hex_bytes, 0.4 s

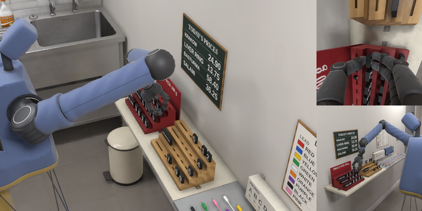R 25 1328 1847, 38 91 15, -84 41 -35, 10, tips 0 -16 177, 15 16 177, -15 16 177. Base. Camera 1449, 0 58 82, 100 -1 0

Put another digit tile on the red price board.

7FE7FC801800800800D8780079D80980083C7FF800841804800800800
